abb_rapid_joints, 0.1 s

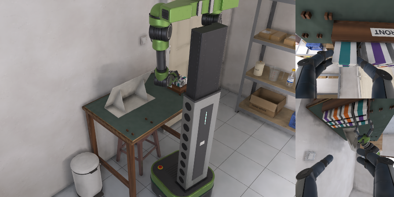R joints 60 10 90 -102 95 -20, 431 -435 1147, 27 84 -47, -96 19 -22, 57, tips 0 -38 146, 12 37 147, -12 37 147. L joints -57 3 71 -56 -28 -58, 387 -240 921, 15 -70 -70, 99 15 6, 50, tips 0 33 145, 12 -34 147, -12 -34 147. Torso joints 837. Base. Camera -1218 1221 2168, 68 -48 -55, -57 -82 0
T_ROB_R: MoveAbsJ [60.2,10.1,89.7,-102.0,94.8,-19.7], vmax, fine, tool0;
T_ROB_R: g_MoveTo 57.1;
T_ROB_R: Set_thumb [0.0,-37.5,145.7];
T_ROB_R: Set_index [11.5,36.8,146.6];
T_ROB_R: Set_middle [-11.5,36.7,146.7];
T_ROB_L: MoveAbsJ [-57.2,2.8,70.9,-56.5,-28.0,-57.6], vmax, fine, tool0;
T_ROB_L: g_MoveTo 50.1;
T_ROB_L: Set_thumb [0.0,33.3,145.0];
T_ROB_L: Set_index [11.5,-33.9,146.7];
T_ROB_L: Set_middle [-11.5,-33.9,146.5];
Set_torso [836.6];
Set_base [0.0,0.0,0.0];

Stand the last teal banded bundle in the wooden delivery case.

T_ROB_R: g_MoveTo 56.9;
T_ROB_R: Set_thumb [0.0,-37.4,145.8];
T_ROB_R: Set_index [11.5,37.1,146.6];
T_ROB_R: Set_middle [-11.5,37.1,146.7];
T_ROB_L: MoveAbsJ [-57.4,2.7,70.8,-56.7,-28.2,-57.3], vmax, fine, tool0;
T_ROB_L: g_MoveTo 53.5;
T_ROB_L: Set_thumb [0.0,35.3,145.0];
T_ROB_L: Set_index [11.5,-36.5,146.7];
T_ROB_L: Set_middle [-11.5,-36.5,146.5];
Set_base [0.0,-0.1,0.0];
